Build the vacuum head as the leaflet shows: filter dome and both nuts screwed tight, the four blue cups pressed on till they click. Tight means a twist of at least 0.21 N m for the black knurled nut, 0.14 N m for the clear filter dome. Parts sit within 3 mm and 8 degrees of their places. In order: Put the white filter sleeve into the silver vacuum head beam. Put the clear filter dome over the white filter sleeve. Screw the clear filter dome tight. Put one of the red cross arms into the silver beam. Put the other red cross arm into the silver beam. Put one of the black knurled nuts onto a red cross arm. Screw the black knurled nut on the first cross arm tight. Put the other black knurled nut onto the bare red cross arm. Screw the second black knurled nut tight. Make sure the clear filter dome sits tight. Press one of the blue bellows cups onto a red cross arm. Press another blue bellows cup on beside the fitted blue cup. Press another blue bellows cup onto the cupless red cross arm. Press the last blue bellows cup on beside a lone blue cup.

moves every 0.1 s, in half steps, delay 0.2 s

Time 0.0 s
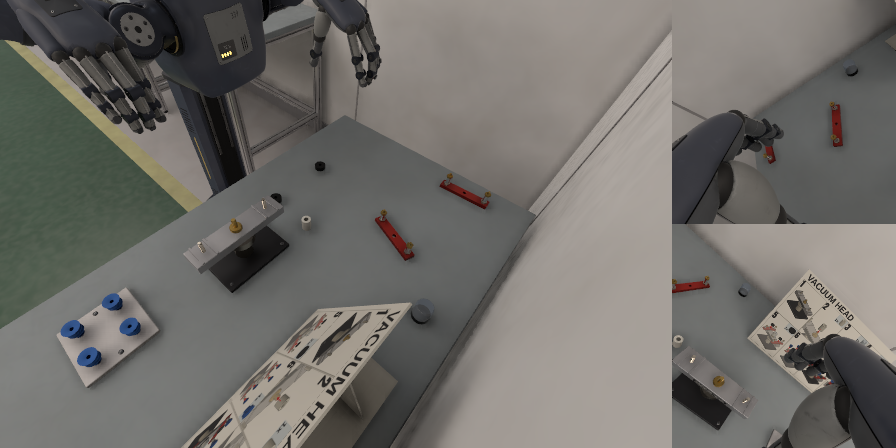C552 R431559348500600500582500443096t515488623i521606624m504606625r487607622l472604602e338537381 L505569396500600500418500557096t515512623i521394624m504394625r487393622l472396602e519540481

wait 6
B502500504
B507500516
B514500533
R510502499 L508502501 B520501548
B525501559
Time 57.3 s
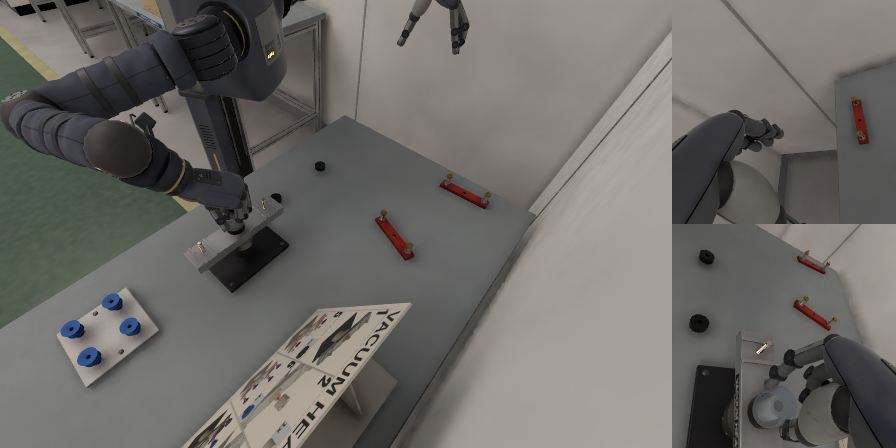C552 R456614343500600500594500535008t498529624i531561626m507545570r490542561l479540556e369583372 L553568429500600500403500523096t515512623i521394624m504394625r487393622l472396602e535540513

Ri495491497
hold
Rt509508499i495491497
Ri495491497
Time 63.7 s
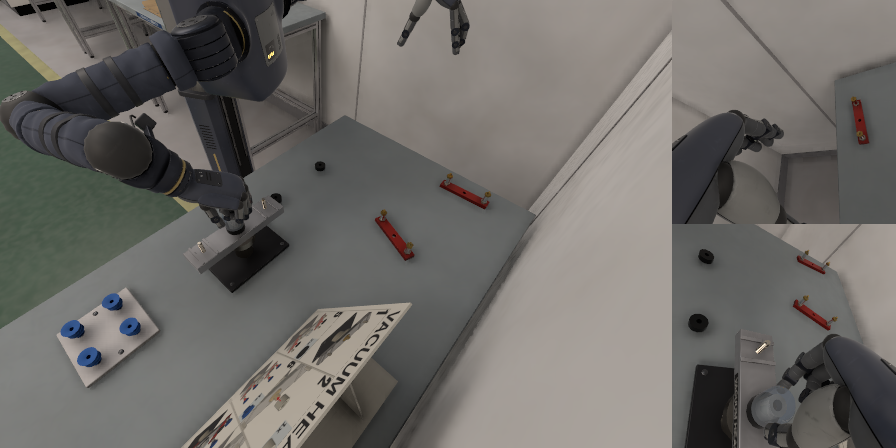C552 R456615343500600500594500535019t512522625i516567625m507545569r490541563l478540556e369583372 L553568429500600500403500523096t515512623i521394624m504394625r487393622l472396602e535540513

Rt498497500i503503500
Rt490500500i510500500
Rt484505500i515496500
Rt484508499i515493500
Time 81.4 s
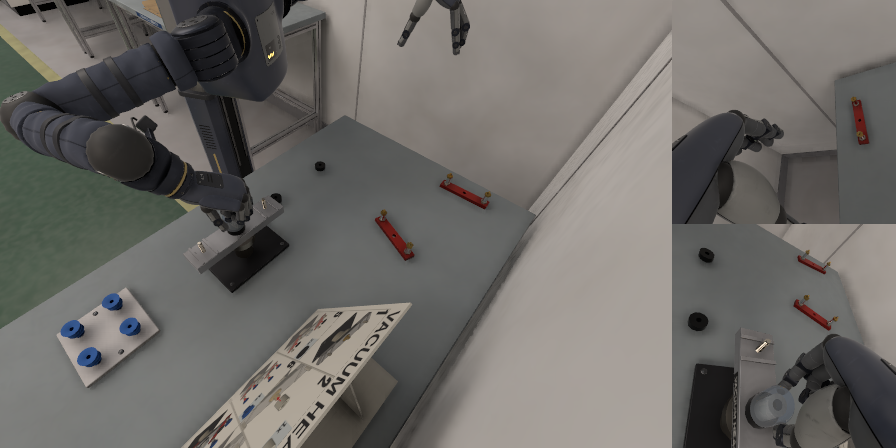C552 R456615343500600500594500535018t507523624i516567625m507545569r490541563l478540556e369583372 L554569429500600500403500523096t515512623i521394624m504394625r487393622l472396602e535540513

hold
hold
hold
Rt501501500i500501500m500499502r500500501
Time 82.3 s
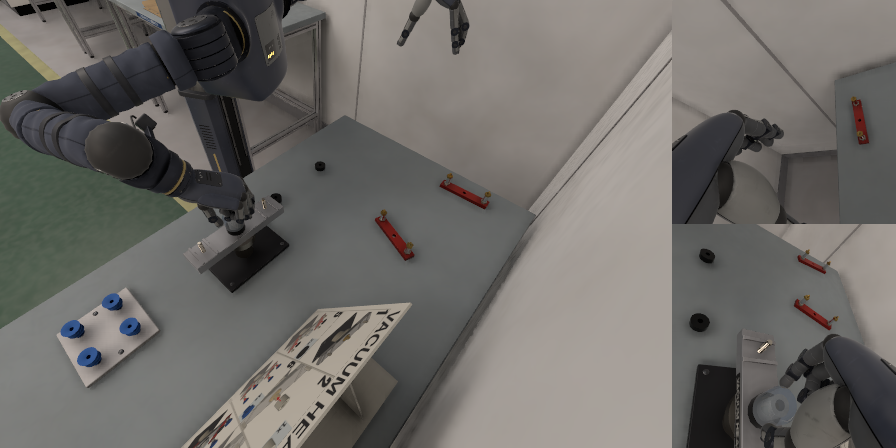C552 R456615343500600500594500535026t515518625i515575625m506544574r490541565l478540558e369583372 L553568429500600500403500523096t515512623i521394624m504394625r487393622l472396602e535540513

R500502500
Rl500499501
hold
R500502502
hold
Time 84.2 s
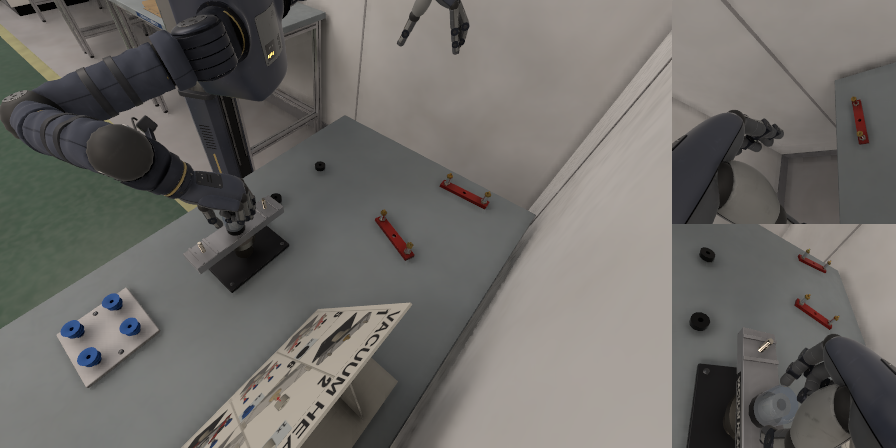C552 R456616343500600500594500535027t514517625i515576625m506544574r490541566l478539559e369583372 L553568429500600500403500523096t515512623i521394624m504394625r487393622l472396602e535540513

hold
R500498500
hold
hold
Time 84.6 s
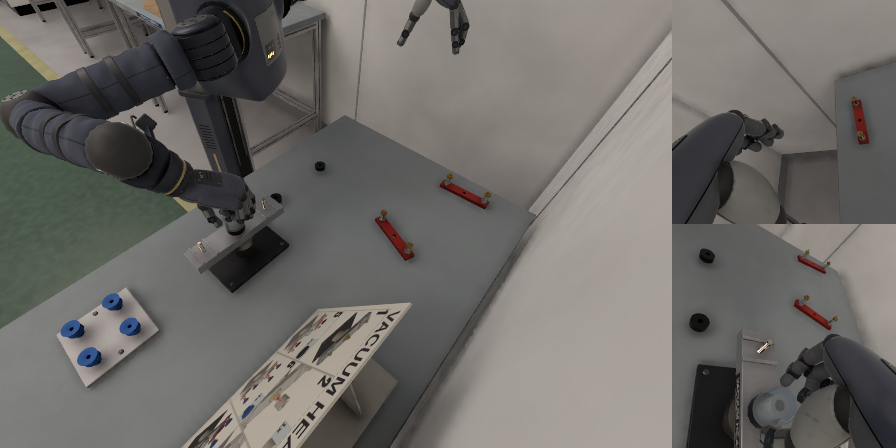C552 R456615343500600500594500535027t514517625i515576625m506544574r490541566l478539559e369583372 L553568429500600500403500523096t515512623i521394624m504394625r487393622l472396602e535540513

hold
Rt500506500i500496500
hold
Ri500496500
Rt501500499i500496500
Ri500496500
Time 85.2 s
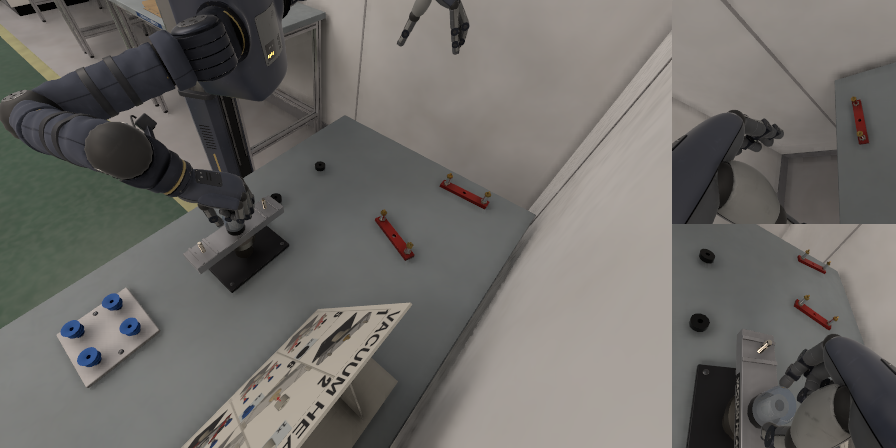C552 R456615343500600500594500535022t515521625i515572625m506544574r490541566l478539559e369583372 L553568429500600500403500523096t515512623i521394624m504394625r487393622l472396602e535540513

Ri500496500
Ri500496500
Rt500500501i500496500
Ri500495500
Rt500503500i500497499
Rt501509499i501493498m500500498r500500498l501501499
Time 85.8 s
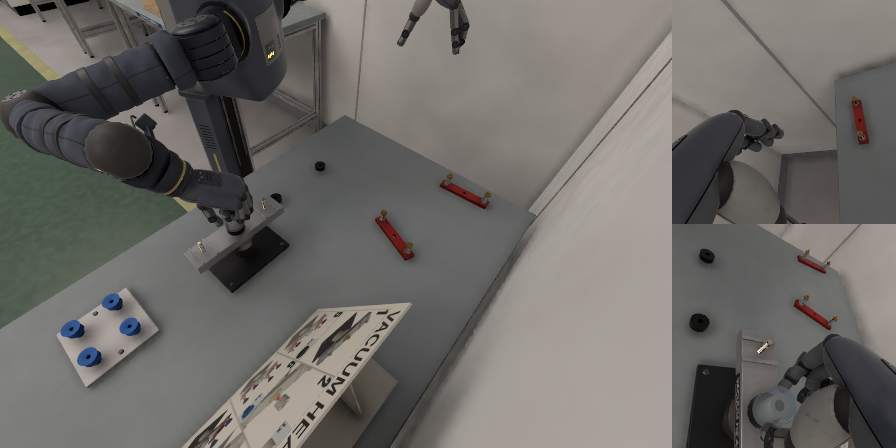C552 R456615343500600500594500535021t515519624i515568626m506544574r490541566l478539559e369583372 L553568429500600500403500523096t515512623i521394624m504394625r487393622l472396602e535540513

Rt501513497i502489496m500500497r500500497l501500497
Rt501513497i502488497
Rt501514497i502487497m500500497r500500497l501500497
Ri501487497m500500497r500500497
Rm500500497l501500498
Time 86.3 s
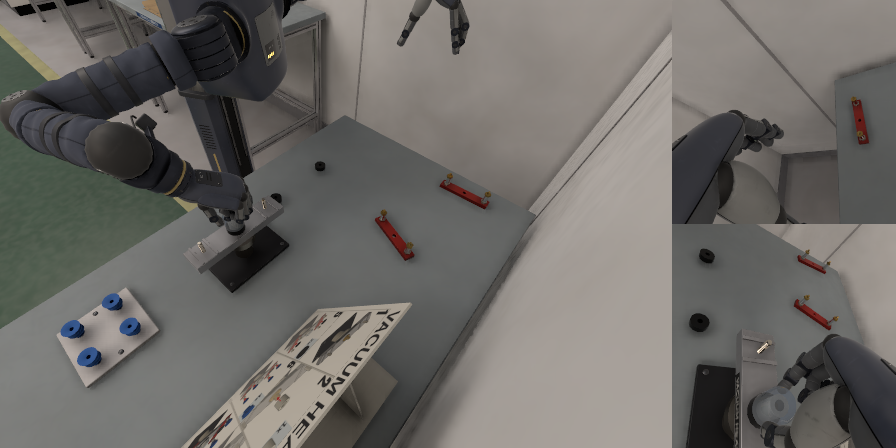C552 R456615343500600500594500535019t515521624i516566625m506544571r490540563l479539557e369583372 L553568429500600500403500523096t515512623i521394624m504394625r487393622l472396602e535540513

Rm500500497r500500497l500500498
hold
Rm500500497r500501497l500500498
hold
Rm500500497r499501498l500501498
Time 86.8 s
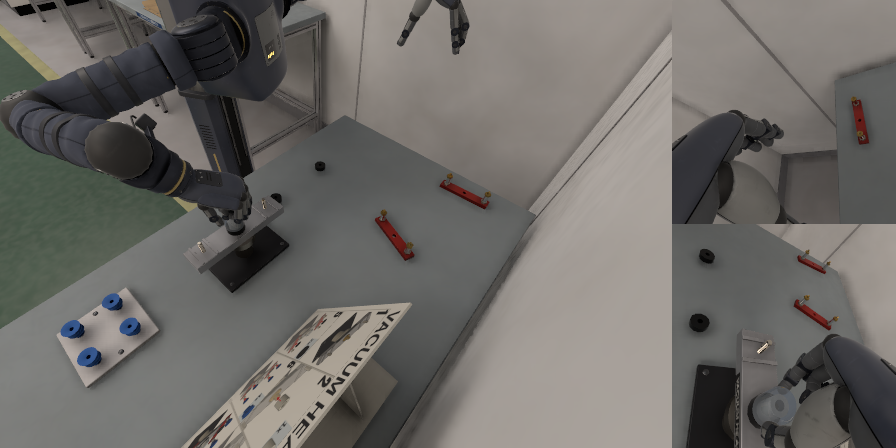C552 R456615343500600500594500535019t515521624i515566625m506544567r491540559l479539553e369583372 L553568429500600500403500523096t515512623i521394624m504394625r487393622l472396602e535540513

hold
hold
R500500500500506500500m500501498r500501499l500501499
R500500500500520500500
R500500500498528500500
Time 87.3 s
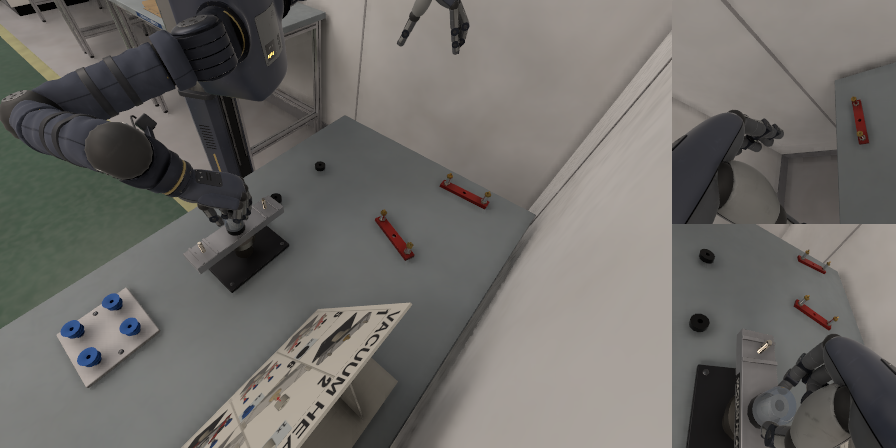C552 R456615343500600501594500533019t515521624i515566625m506544564r490541557l479540551e369583372 L553568429500600500403500523096t515512623i521394624m504394625r487393622l472396602e535540513

R500500500498530500500
R500500500500532500500
R500500500500532500500t506514498r500501499l500501500
R500500498500526500500
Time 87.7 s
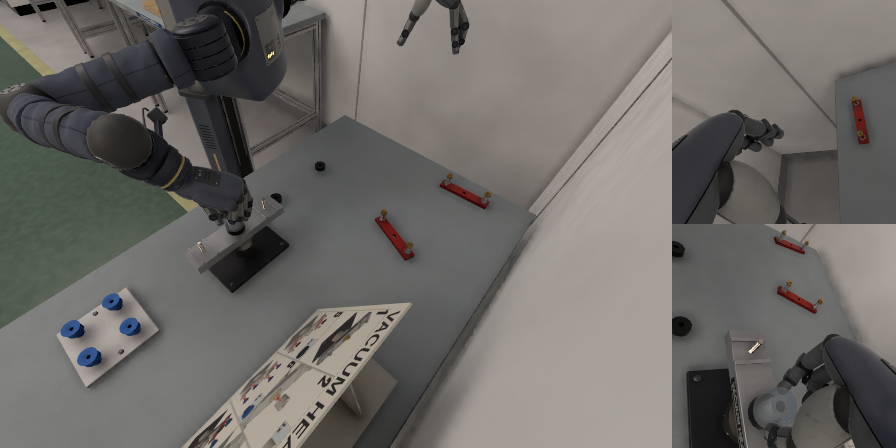C552 R456615343500600500599500511019t511521624i516566625m506545562r490542556l478541551e366582377 L553568429500600500403500523096t515512623i521394624m504394625r487393622l472396602e535540513

R500500500500498500500t510514498
hold
Rt512514498i500489497
R500500500500502500500
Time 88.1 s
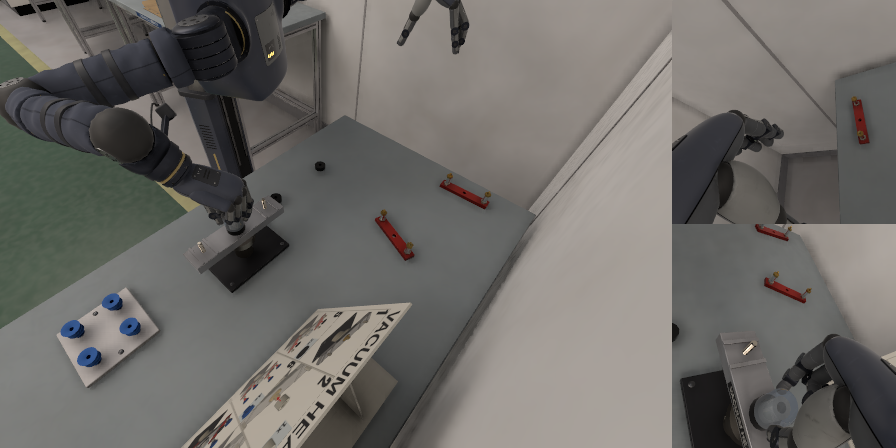C552 R456615343500600500600500507019t510521624i516565625m506545562r490543556l478542551e365581378 L553568429500600500403500523096t515512623i521394624m504394625r487393622l472396602e535540513

hold
R500500500500500500500t511513498i501490498
Rt505506499i500496499
Rt500499500i500501500
Rt500498500i500502500
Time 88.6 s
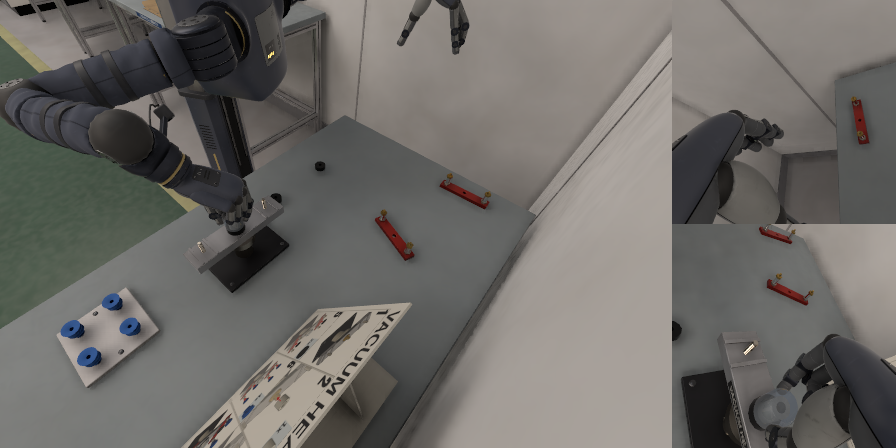C552 R456615343500600500600500508020t510520624i516566625m506545562r490543556l478542551e365581377 L553568429500600500403500523096t515512623i521394624m504394625r487393622l472396602e535540513

Rt500497500i500503500
Rt501496500i500504500
Rt502497500i500506500m500499504r500499502l500499501
Rt503500500m500499506r500498506l501498505
Rt503502500i499504500r500499505l500498504
Rt503503500m500500506r500499503l501498504
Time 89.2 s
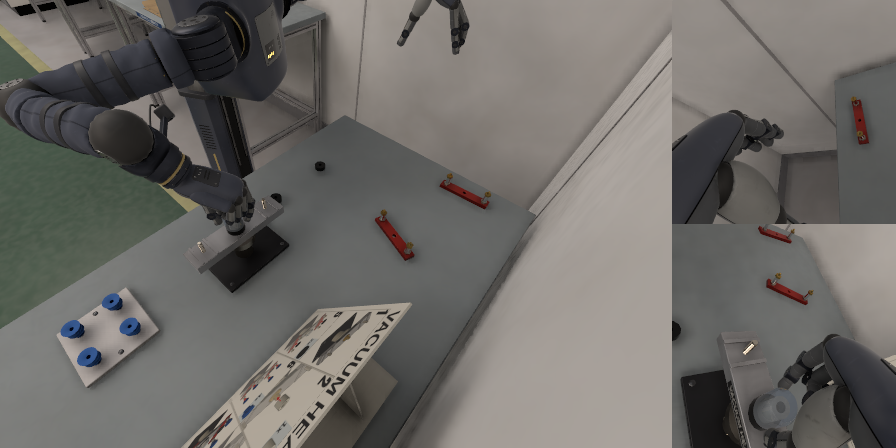C552 R456615343500600500600500507027t511516624i516572626m506544564r490542557l478541551e365581377 L553568429500600500403500523096t515512623i521394624m504394625r487393622l472396602e535540513

Rm500500506r500498503l501499504
Rm500500505r500498504l501500504
Rt501501500
Rl500500502
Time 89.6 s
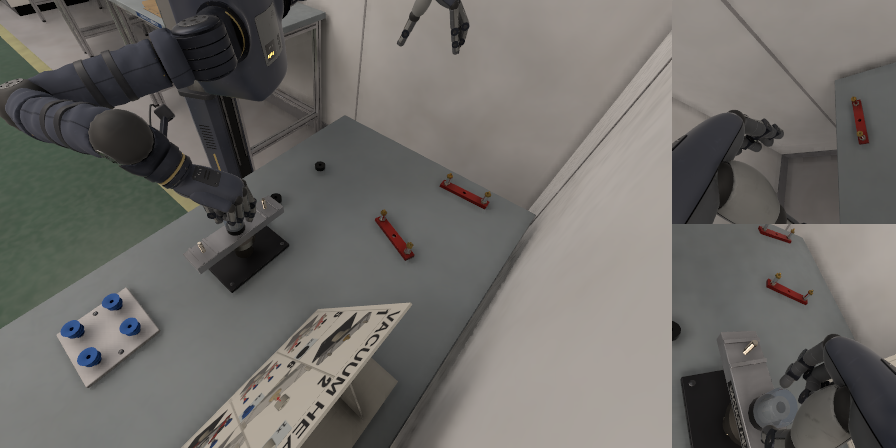C552 R456615343500600500600500507026t514518624i515574625m506544572r490540562l479539557e365581377 L553568429500600500403500523096t515512623i521394624m504394625r487393622l472396602e535540513

Rt501501500m500500501r500501501
Rt502502500r500501501
R500500500500498500500r500501501
R500500500500496500500
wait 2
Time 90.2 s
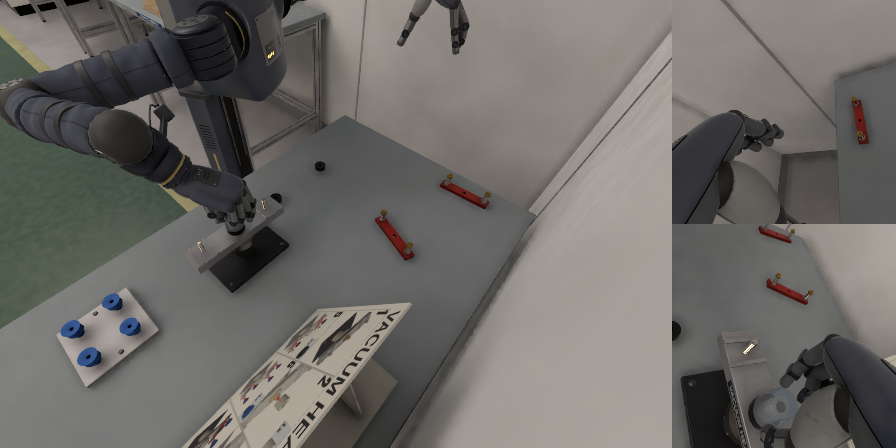C552 R456615343500600500600500508025t515519624i515575625m507544574r490540566l479539560e365581377 L553568429500600500403500523096t515512623i521394624m504394625r487393622l472396602e535540513

hold
hold
Rt501502500
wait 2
Rt500501500i500494500
Rt499500500
Rt499500500i500494500
Rt501500500i500494500
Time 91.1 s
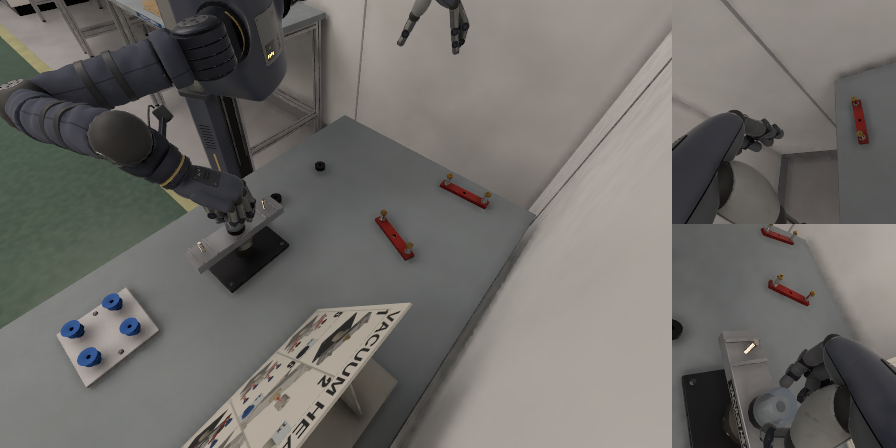C552 R456615343500600500600500509023t515519624i515571626m507544574r490540566l479539560e365581377 L553568429500600500403500523096t515512623i521394624m504394625r487393622l472396602e535540513

Rt501500500i500494500
Ri500494500
Rt501505500i501496499
R498500500t501510498i502491497m500500498r500500498l500500498
Rt501515498i502487496m500500497r500500497l501500497
Rt501514497
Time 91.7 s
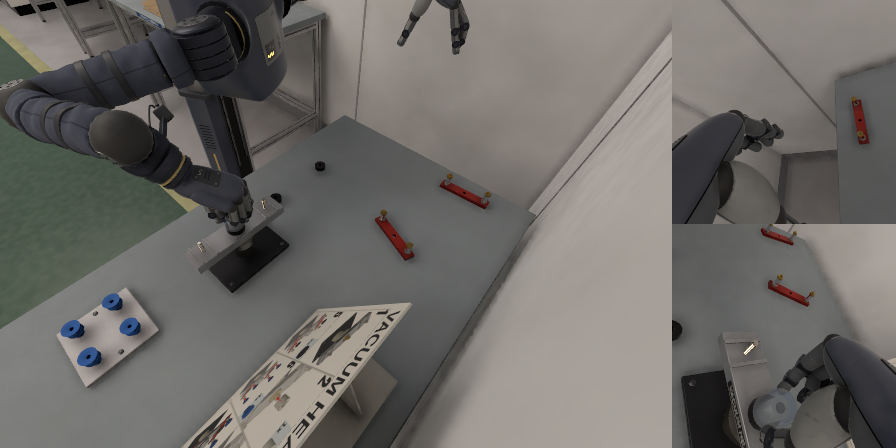C552 R456615343500600500600500509021t515519625i515566626m507544574r490540565l479539560e365581377 L553568429500600500403500523096t515512623i521394624m504394625r487393622l472396602e535540513

Rt501514497i501486496m500500497r500500497l501501497
Ri502486496m500500497r500500497
Rm500500497l500500498
R500498500m500500497r500500497l500500498
hold
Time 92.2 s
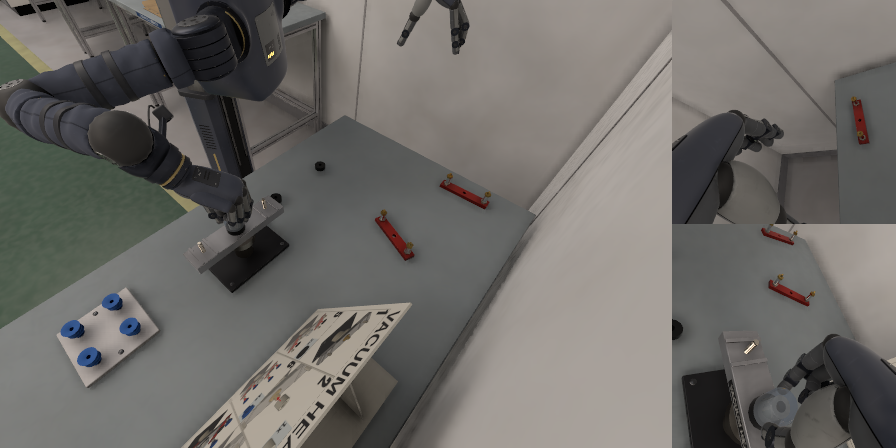C552 R456615343500600500600500509019t514520624i515566625m507544569r490540561l479540555e365581377 L553568429500600500403500523096t515512623i521394624m504394625r487393622l472396602e535540513

Rm500500497r500501497l500501498
hold
Rm500500497l500501498
Rr499501498
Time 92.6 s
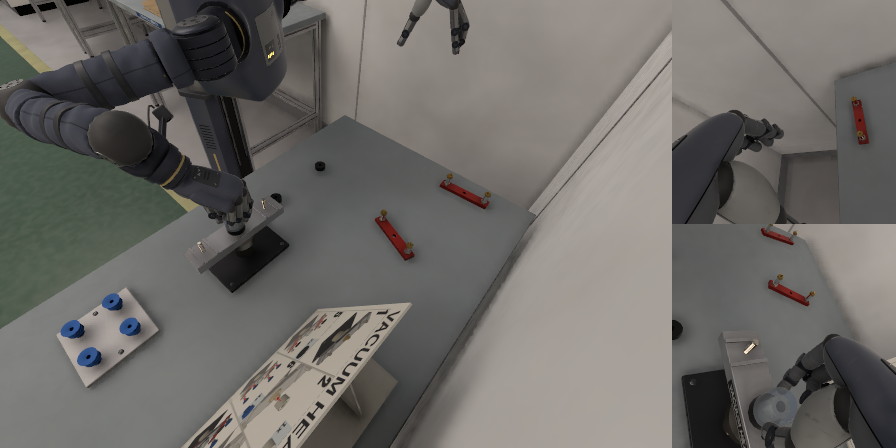C552 R456615343500600500600500509019t514521624i516566626m507544565r491541558l479540553e365581377 L553568429500600500403500523096t515512623i521394624m504394625r487393622l472396602e535540513

hold
Rm500501498r499501499l500501499
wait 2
R500498500500502500500
R500498500500510500500
R500498500500518500500
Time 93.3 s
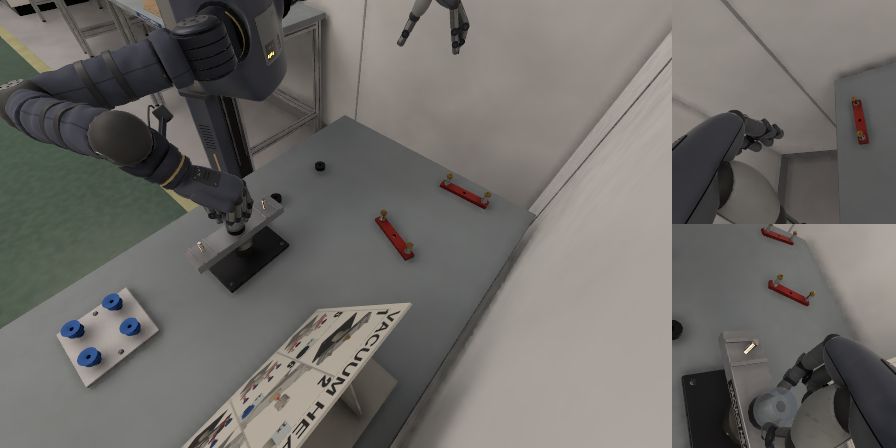C552 R456615343500600500600500508020t514520624i516566626m507545562r490542556l478542551e365581377 L553568429500600500403500523096t515512623i521394624m504394625r487393622l472396602e535540513

R500498502500522500500
R500500500500522500500
R500498500500520500500
R500498500500520500500
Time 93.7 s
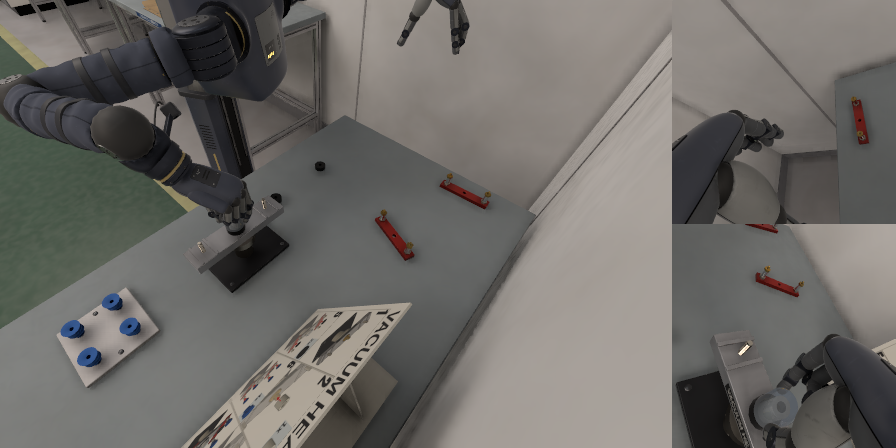C552 R456615343500600500600500494020t512520624i516566625m507545562r490542556l478542551e363580380 L553568429500600500403500523096t515512623i521394624m504394625r487393622l472396602e535540513

R500500500498522500500t505514498r500501500
R498498500498522500500
R498498500500518500500t508514498i501487496
R500500500500514500500
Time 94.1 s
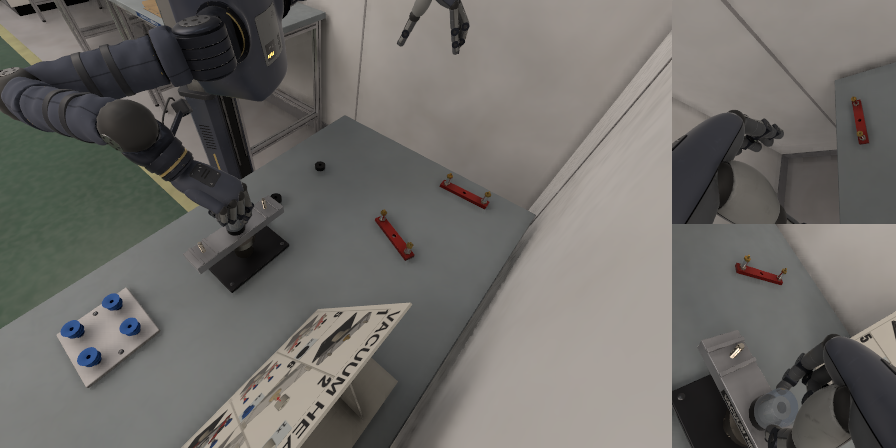C552 R456615343500600500598500478020t510521624i516565625m507545562r490542556l478542551e362578382 L553568429500600500403500523096t515512623i521394624m504394625r487393622l472396602e535540513

R500500500500510500500
R498498502500508500500
R500500500500500500500t510514498i500488497
R500500500
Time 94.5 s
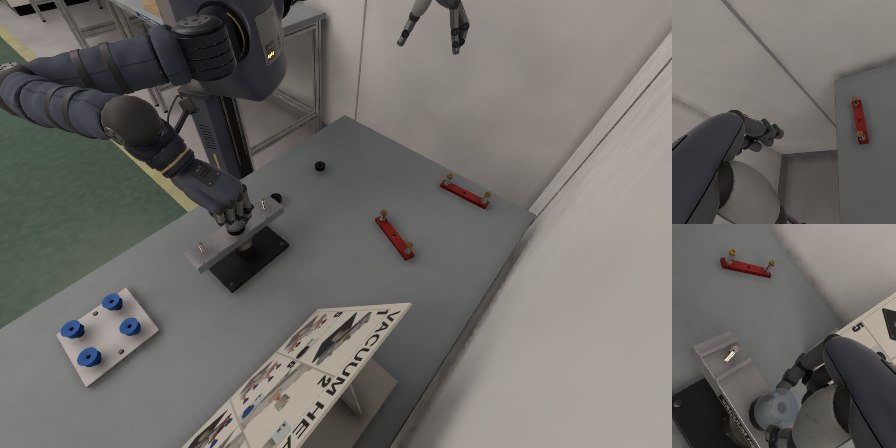C552 R456615343500600500596499471019t510521624i516565625m507545562r490543556l478542551e361577383 L553568429500600500403500523096t515512623i521394624m504394625r487393622l472396602e535540513

hold
Rt510515498
hold
Rt509513498i501490497
Rt504505499i500496499
Rt500499500i500501500
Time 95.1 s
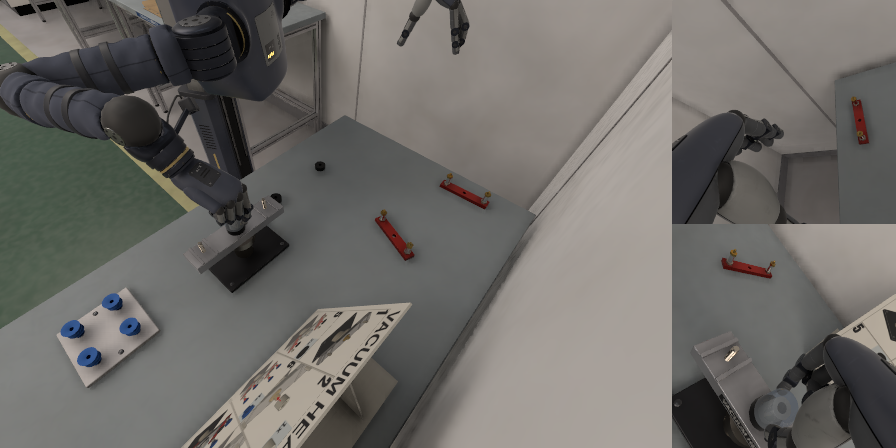C552 R456615343500600500596499473021t511519624i515566626m507545562r490543556l478542551e361577383 L553568429500600500403500523096t515512623i521394624m504394625r487393622l472396602e535540513

Rt500498500i500502500
Rt500497500i500503500
Rt500496500i500504500
Rt502496500i500507500m500499504r500499502l501498502
Rt503500500m500499506r500498506l501498503
Rt503503500r500500505l501498506
Rt502504500m499500506r500499503
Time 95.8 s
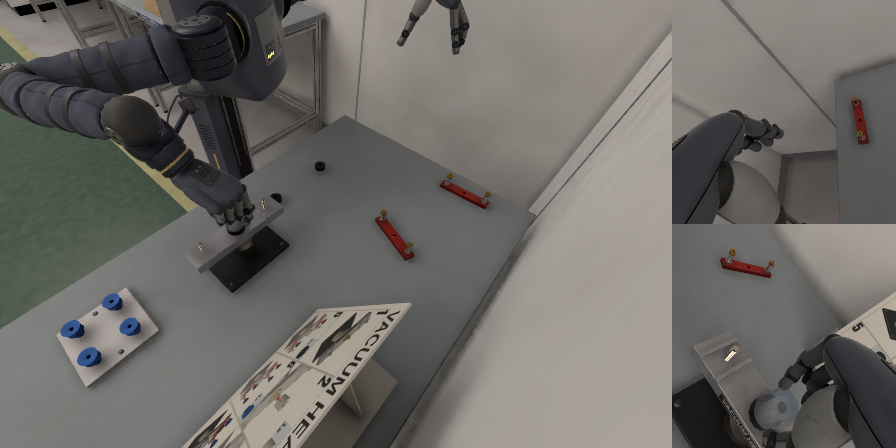C552 R456615343500600500596499472028t512515624i515573626m507544566r490541558l479540553e361577383 L553568429500600500403500523096t515512623i521394624m504394625r487393622l472396602e535540513

Rm499500506r500500502l500499503
Rt501501500r500500502l500500502
Rr500500502l500500502
Rm500500502r500500502
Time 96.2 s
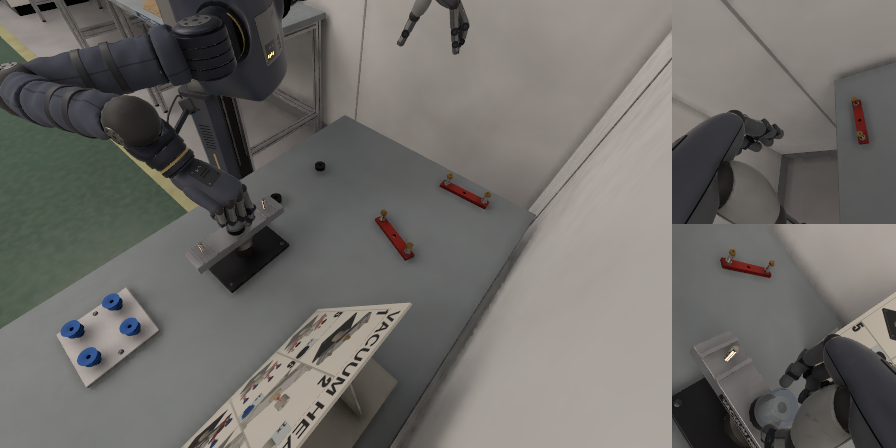C552 R456615343500600500596500472026t514519624i515575626m506544573r490541563l479539557e361577383 L553568429500600500403500523096t515512623i521394624m504394625r487393622l472396602e535540513

Rr500500502
Rt501498500i500503500r500500502
R500490500t501497500
R500480500500498500500r500499501l500500501
R498466500t500496500i500503500
R498454500500498500500
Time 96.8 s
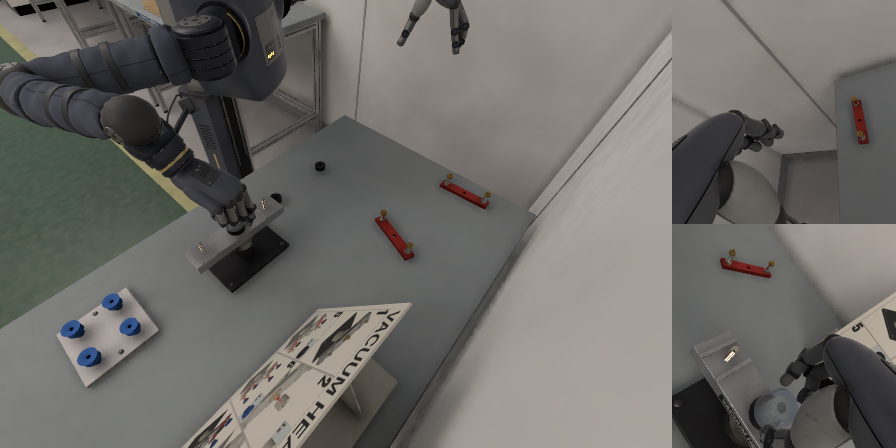C552 R456614343500600500596500472029t515517624i515577626m506544575r490541566l478539559e362576383 L553568429500600500403500523096t515512623i521394624m504394625r487393622l472396602e535540513

R506448502500496500500
R518450503500494500500t500498500i500502500
R536466507500488500500t500490500i500510500e525494458
R554484508500484500500t500490500i500511500
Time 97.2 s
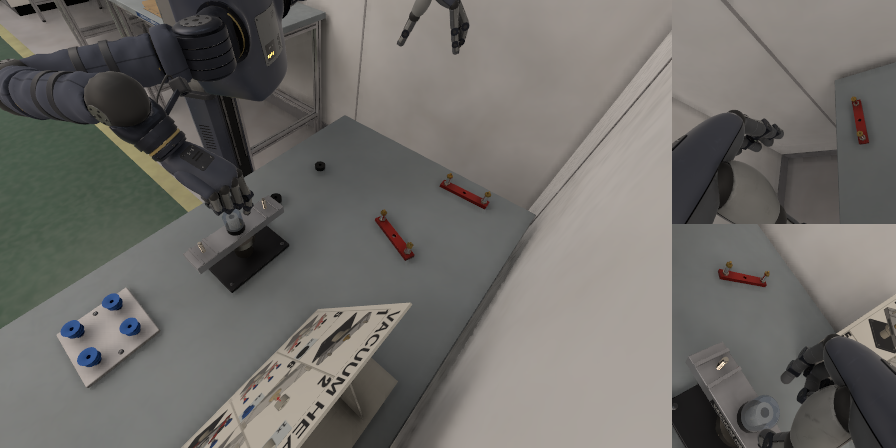C552 R457604343501600500597499475033t515514624i515580626m506544575r490540566l478539560e363573379 L553568429500600500403500523096t515512623i521394624m504394625r487393622l472396602e535540513

R567498511500482500500
R575506516500480500500
R575508518500480500500
R573506516500482500500t500499500
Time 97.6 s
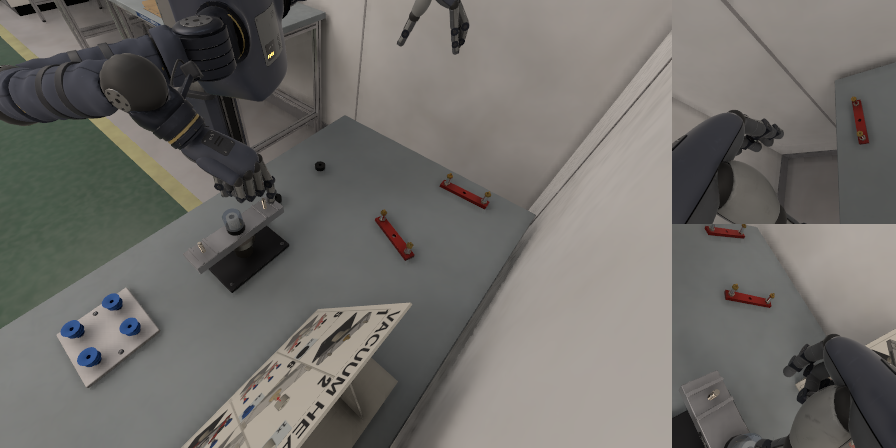C552 R469601345500600500599500487048t515504624i515590626m506544575r490540566l478539560e372571366 L553568429500600500403500523096t515512623i521394624m504394625r487393622l472396602e535540513

R573502516500482500500
R575500516500480498500e568502445
R575502514500480498500
R571504513500482500500
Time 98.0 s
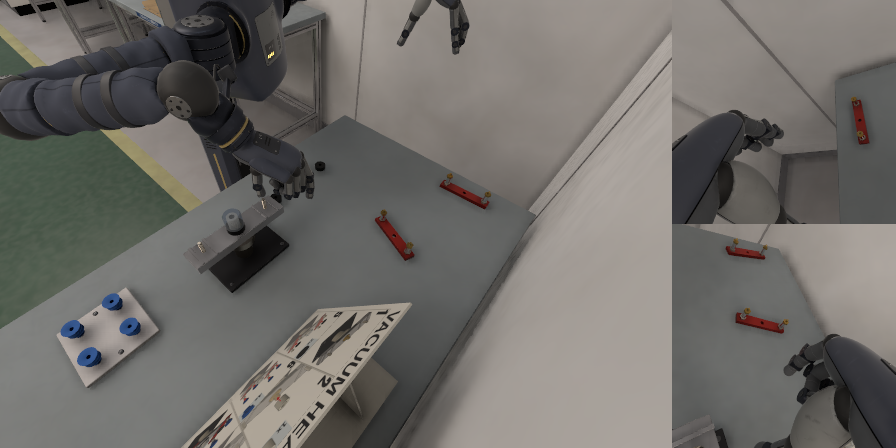C552 R485602349500600500600500502049t515503624i515591626m506544575r490540566l478539560e386570353 L553568429500600500403500523096t515512623i521394624m504394625r487393622l472396602e535540513

R569508513498482500500
R571512511498482498500
R567520509500484498500
R564530507500484500500
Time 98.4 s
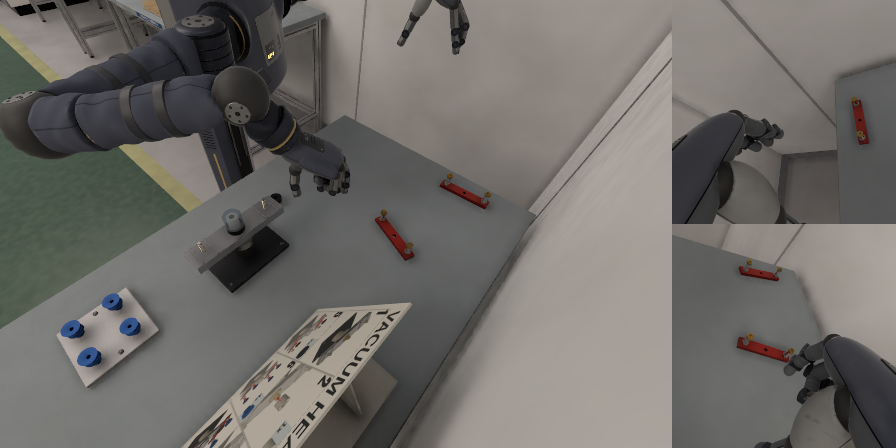C552 R501603351500600500599500516049t515503624i515591626m506544575r490540566l478539560e402570344 L553568429500600500403500523096t515512623i521394624m504394625r487393622l472396602e535540513

R562536507500484500500
R562538509500486498500
R562538509498486498500
R560538509498486500500
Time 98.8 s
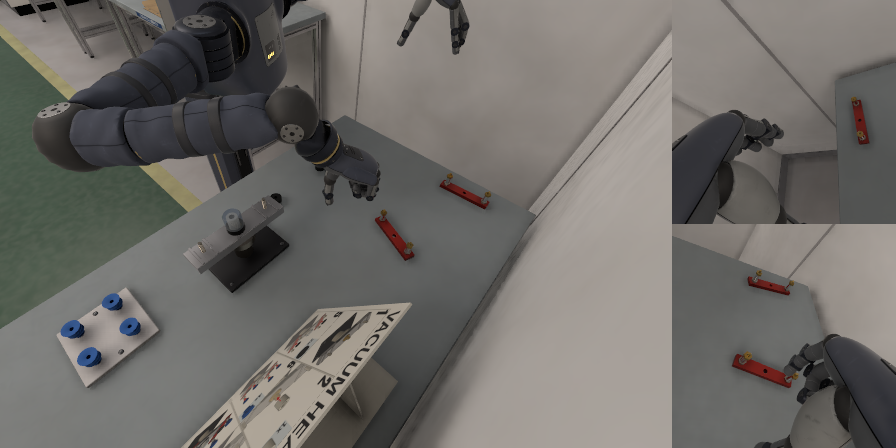C552 R516610353500600500596500528049t515503624i515591626m506544575r490540566l478539560e416570340 L553568429500600500403500523096t515512623i521394624m504394625r487393622l472396602e535540513

R561536511500486500500
R563532511500486498500
R557528510500488498500
R548528508500490500500
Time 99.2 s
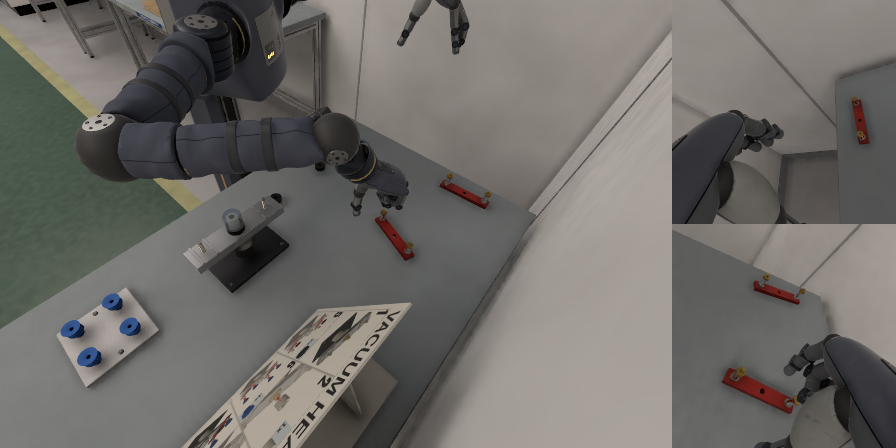C552 R530618355500600500592500539049t515503624i515591626m506544575r490540566l478539560e431573338 L553568429500600500403500523096t515512623i521394624m504394625r487393622l472396602e535540513

R534522505498492500500e538504501
R522516502498494498500e524496500
R512508501e512496501
R502502500500500500500e504500500
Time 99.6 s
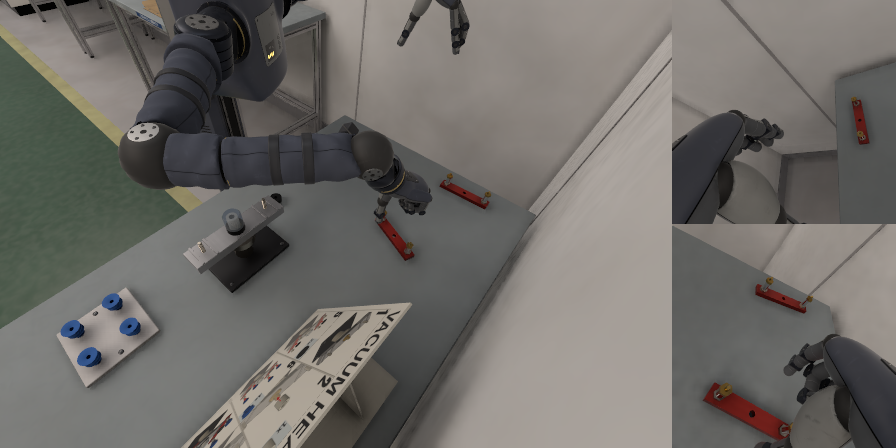C552 R539624356500600500589500545049t515503624i515591626m506544575r490540566l478539560e440574338 L553568429500600500403500523096t515512623i521394624m504394625r487393622l472396602e535540513

Re500500500
hold
hold
hold
Rt500497500i501504500m500500507
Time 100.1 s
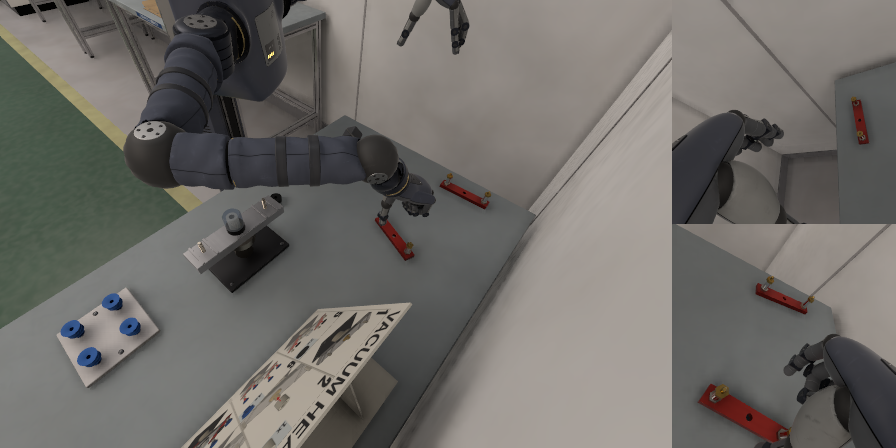C552 R540625356500600500589500546049t515503624i515591626m506544575r490540566l478539560e441574338 L553568429500600500403500523096t515512623i521394624m504394625r487393622l472396602e535540513

Rt500492500i504509500m499508528
Rt500488499i506510500m499535546
Rt500488499i506510499m500557541
Ri505507499m501547523
Rm502530504
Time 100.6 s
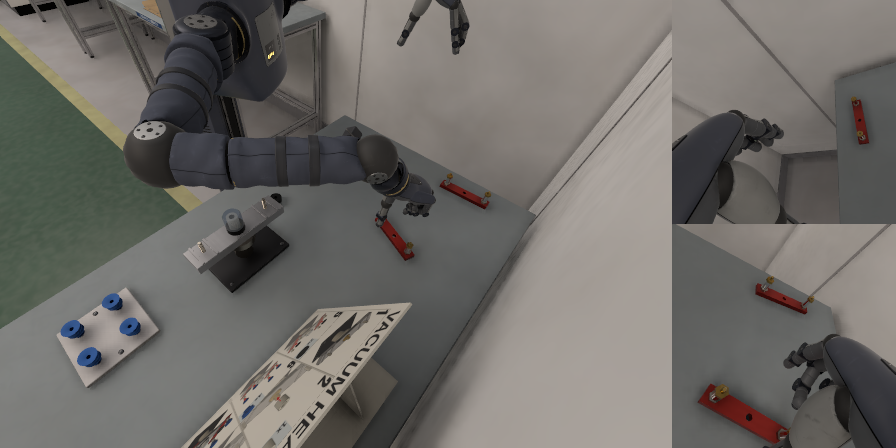C552 R540625356500600500589500546081t515491624i521602625m505573621r490540566l478539560e441574338 L553568429500600500403500523096t515512623i521394624m504394625r487393622l472396602e535540513

Rm501514500
hold
hold
hold
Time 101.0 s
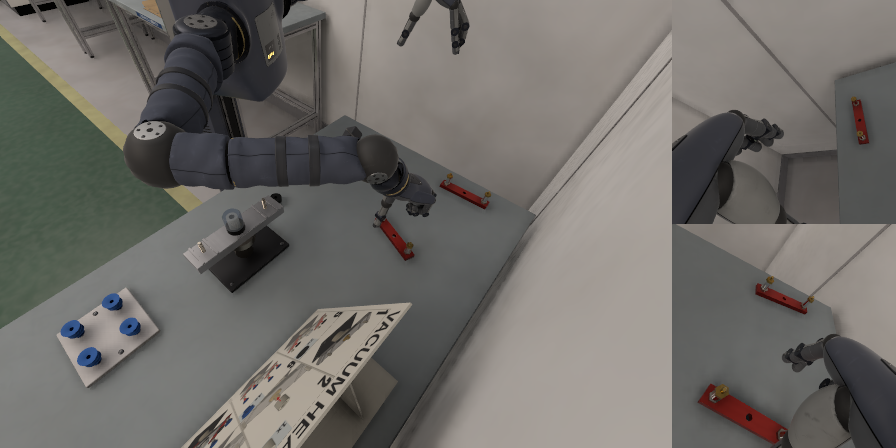C552 R540625356500600500589500546096t515488623i524604625m506605626r490540566l478539560e441574338 L553568429500600500403500523096t515512623i521394624m504394625r487393622l472396602e535540513

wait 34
R500502500t500510502i500494501m500494500
R500506498t500517502i500488501m500488500
R500512500t500515501i500490500
R500516500t500510500m500489500
R500520502t500509500i500494499m500489500
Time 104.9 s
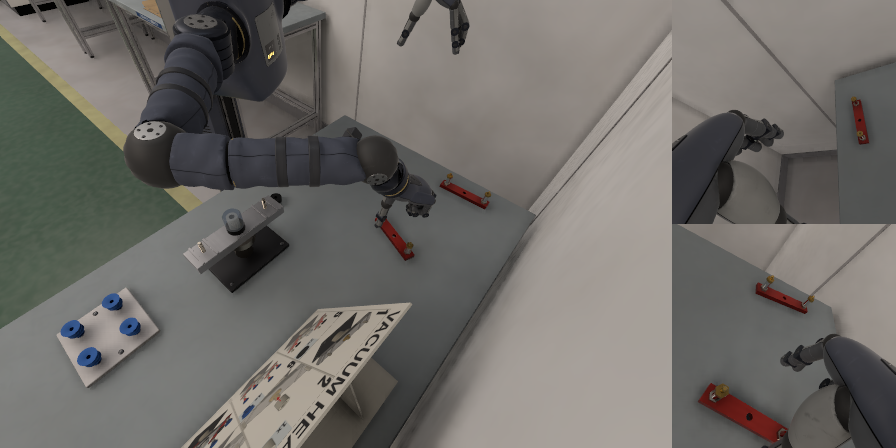C552 R540626356500600500589500546081t515500625i523594627m506598626r490540566l478539560e441574338 L553568429500600500403500523096t515512623i521394624m504394625r487393622l472396602e535540513

R500524502t500512500i500490500m500488500
R500524502t500511500i500489500m500488500
R498522500t500502500i500489500m500494500
R498524498t500501500i500496500m500494500
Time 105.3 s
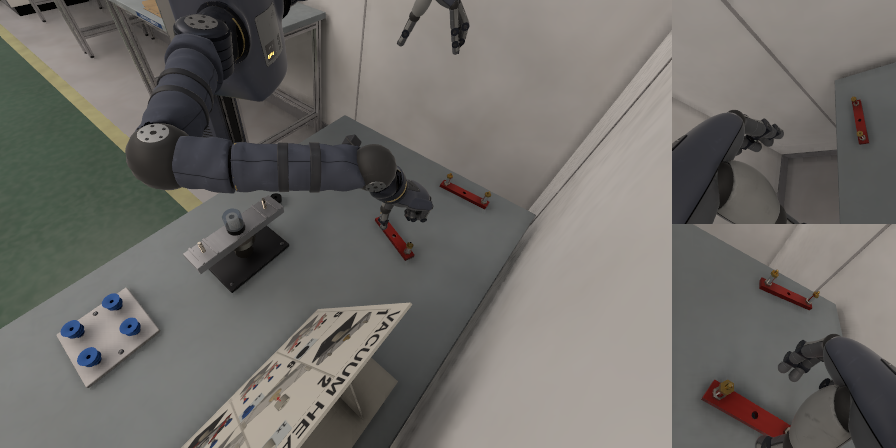C552 R540631356500600500589500546057t515513625i523585626m506584626r490540566l478539560e441575338 L553568429500600500403500523096t515512623i521394624m504394625r487393622l472396602e535540513

R498526498t500497500i500499500m500499500
R500524500t500504499i500499499m500497499r500500499l501500499
R500522500t500502500i500498500m500498500r500500501l501500500
R500520502i500498500m500497500r500501500
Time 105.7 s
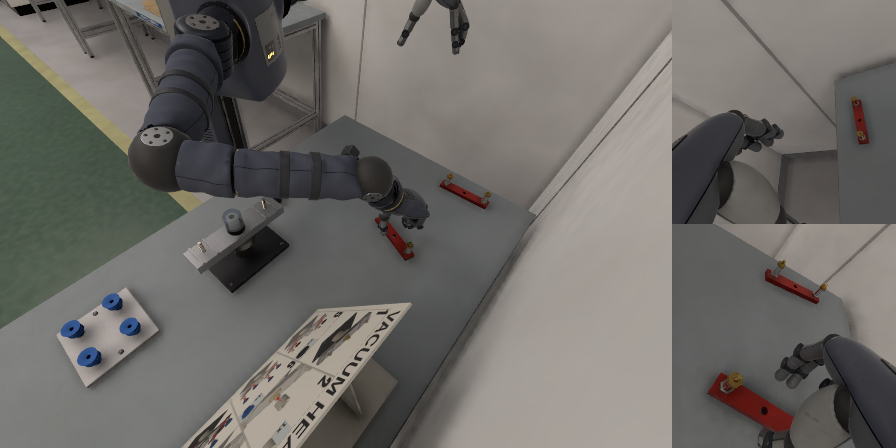C552 R540636356500600500589500546049t515514625i523579626m506578626r490540566l478539560e441577338 L553568429500600500403500523096t515512623i521394624m504394625r487393622l472396602e535540513

R500516502t500506499i500496500m500496499r500500499l500500499
R500512500t500501500i500499500m500500499r500500499l500499500
R500510500m500501500r500499500l500499500
Rr500500501l500500501
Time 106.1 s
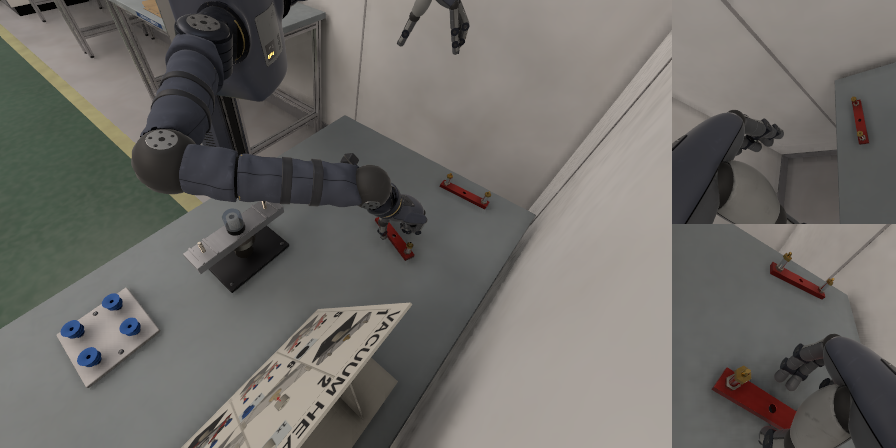C552 R540640356500600500589500546041t515519624i523575625m506574625r490540565l479539559e442578338 L553568429500600500403500523096t515512623i521394624m504394625r487393622l472396602e535540513

Rt500499500
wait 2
R500500500
hold
R502502500
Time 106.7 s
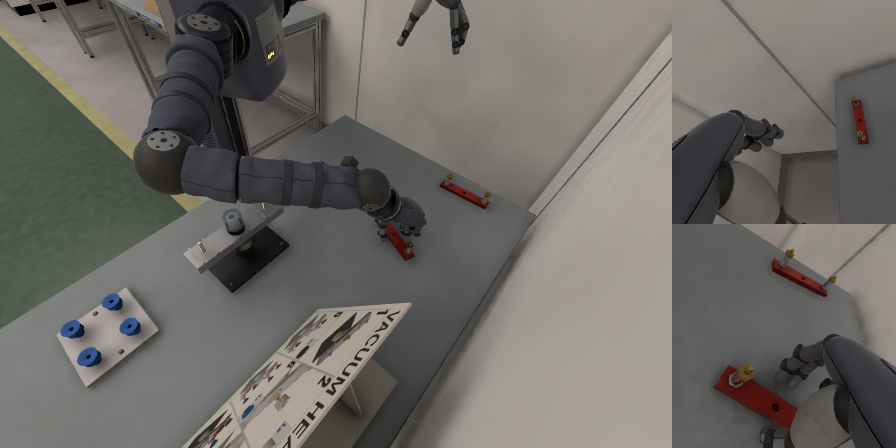C552 R540641356500600500589500546043t515517624i523576625m506576625r490540566l479539560e442578338 L553568429500600500403500523096t515512623i521394624m504394625r487393622l472396602e535540513

R502502498
R500502498
R498502500
R498502500
R500504498
